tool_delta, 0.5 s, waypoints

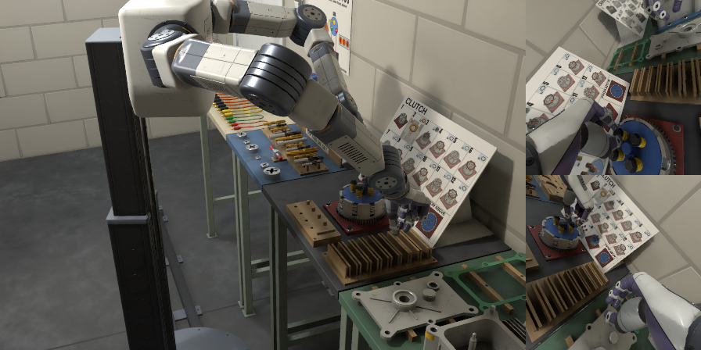R 292 725 1113, 0 100 0, 72 0 69, 10, tips 15 34 124, 23 59 125, 6 59 126, -10 40 66, -21 39 59. L 282 767 1416, 1 100 2, -89 0 46, 0, tips 15 -36 124, 16 -58 125, 6 -44 64, -10 -41 57, -21 -41 52. Base. Camera 1746, -1 46 89, 100 2 0

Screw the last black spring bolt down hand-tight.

R500499500t501500500r500500500l501500499 L501499500500501496507t500506500i499494500m500500502r501501501l500500501 B500500500
